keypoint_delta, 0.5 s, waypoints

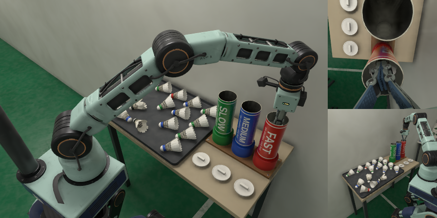R 344 647 607, 0 100 0, 41 0 91, 0. Camera 845, -4 66 75, 100 6 0

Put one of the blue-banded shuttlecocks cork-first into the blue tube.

R490406505501499500501499500
